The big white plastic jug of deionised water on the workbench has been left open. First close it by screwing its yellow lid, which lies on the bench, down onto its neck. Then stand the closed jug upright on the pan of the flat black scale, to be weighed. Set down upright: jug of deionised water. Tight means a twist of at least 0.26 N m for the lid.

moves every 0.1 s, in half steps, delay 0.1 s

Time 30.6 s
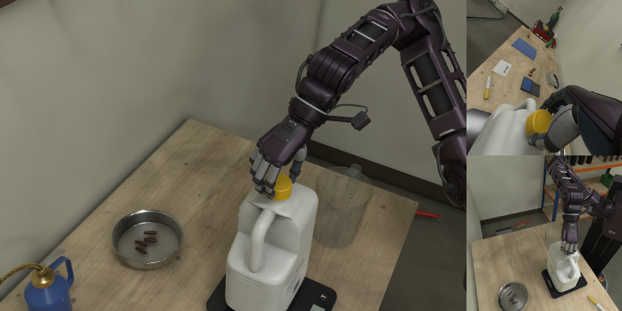C540 R527654421501600500426500433039t513514605i518564605m503566606r489560602l477561592e587610489

R509512488500494500500
R506510494
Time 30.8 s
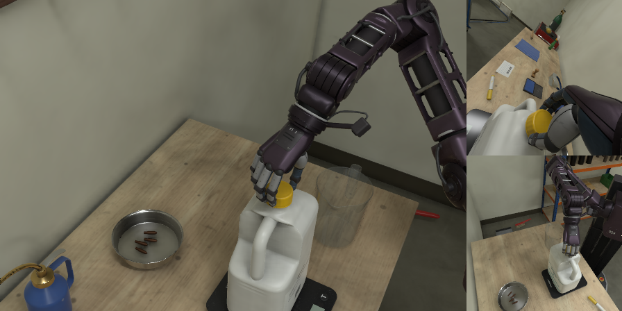C540 R528657420501600500427501431039t513514605i518564605m503566606r489560602l477561592e586611488

R504506496
R504500498
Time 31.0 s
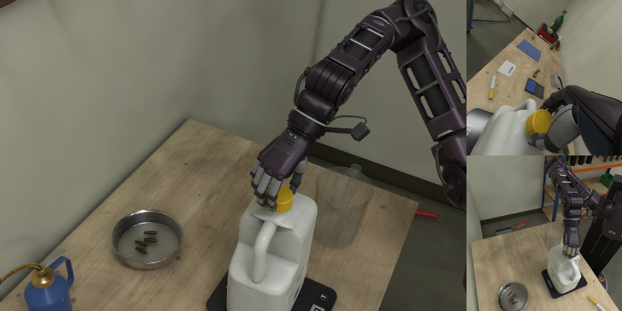C540 R528658419501600500428500431039t513513605i518564605m503566606r490560602l477561592e586611489

R504500498
hold
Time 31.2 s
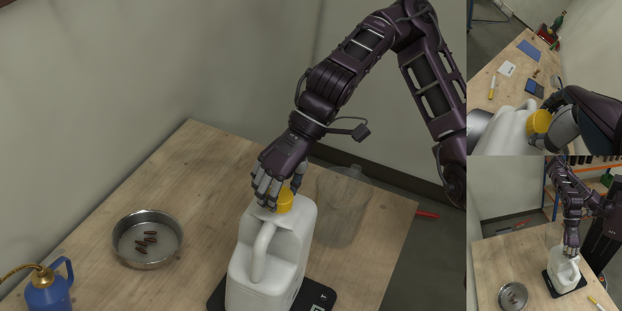C540 R528658419500600500427500431039t513514605i518564605m503566605r490560602l477561592e586611489

hold
R502506498t500517497i500491499m501494499r500498500
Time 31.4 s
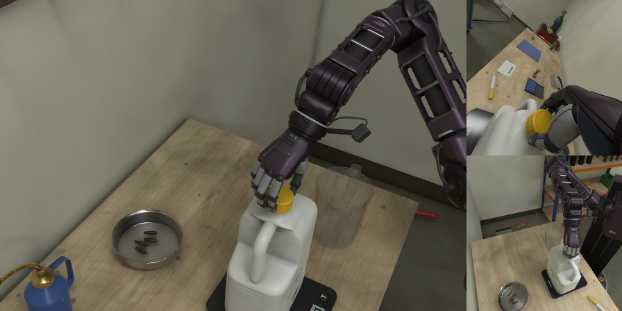C540 R528658419500600500427500431039t513514604i518564605m503566605r490560602l477561592e586611489

Rt500499500i500499500m500499500r500499500
Rt500498500i500502500m500502500r500502500l500502500
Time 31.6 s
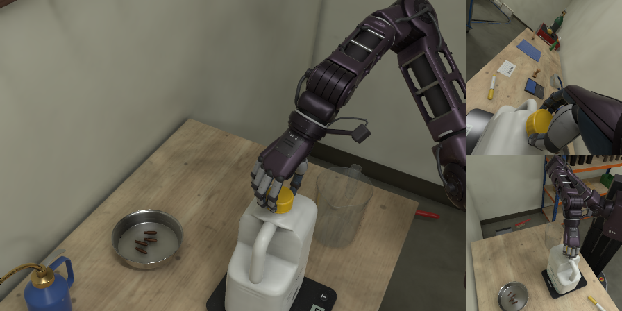C540 R528658419500600500427500431040t513512605i518565606m503566606r489560602l477561592e585611489

R502504498t500496500i500504500m500504500r500505500l500505500
Rt500490499i500510500m500510500r500513500l500512500
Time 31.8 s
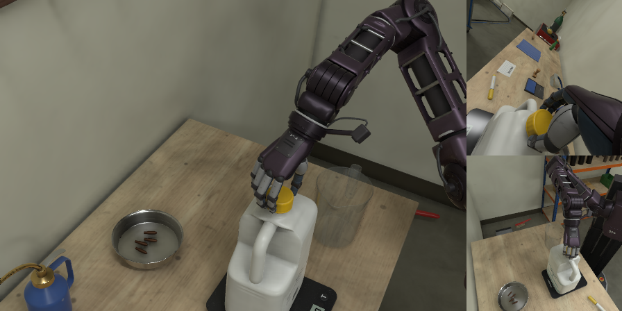C540 R528658419500600500427500431044t513510605i518567606m503568606r489562602l477563592e585611489

Rt500482499i500517500m500519500r500521499l500517498
Rt500487500i500513500m500512500r500515500
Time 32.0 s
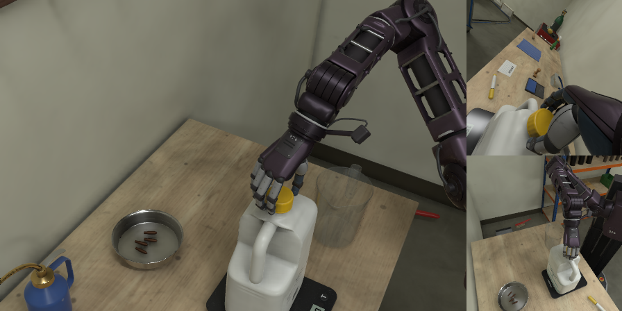C540 R528659419501600500427500431061t513502604i518575606m503577606r489573602l476573592e585611489

Rt500494500m501505499r500510500
Rl500504498
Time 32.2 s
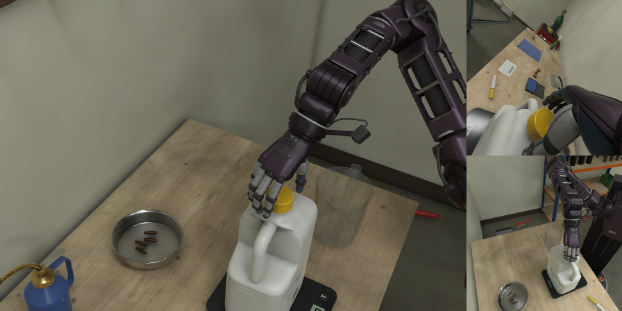C540 R528659419501600500427500431074t513495604i518582606m503583606r489581602l477580590e585611489

hold
Rt500501500
